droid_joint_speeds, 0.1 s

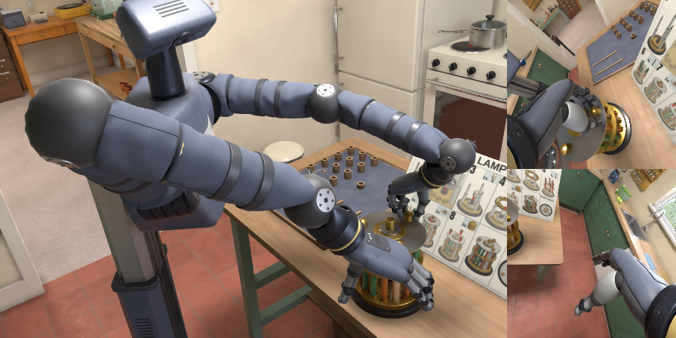R joints 7 135 -21 133 89 -23 48, 413 -372 340, 0 0 -100, 100 0 0, 96, tips 15 -12 123, 21 106 124, 4 106 125, -13 107 122, -28 104 102. L joints 89 -15 -114 30 -72 115 -3, 558 18 207, 0 0 -100, 70 -71 0, 18, tips 15 -27 125, 24 -59 126, 6 -60 126, -10 -40 66, -22 -39 59. Torso joints 776. Base. Camera 287 -917 892, -8 87 -49, 99 3 -11

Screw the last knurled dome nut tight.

[0.00, 0.00, 0.00, 0.00, 0.00, 0.00, 0.00, 0.00, 0.000, 0.000, 0.000, 0.000, 0.000, 0.000, 0.000, 0.000, 0.000, 0.000, 0.000, 0.000, 0.000, 0.000, 0.000, 0.00, 0.01, 0.00, 0.02, 0.00, 0.00, 0.01, 0.99, 0.010, -0.064, -0.015, -0.010, 0.004, 0.000, 0.001, 0.038, -0.006, 0.000, 0.000, 0.000, 0.010, -0.001, -0.009, 0.000, 0.000, 0.000, 0.00]
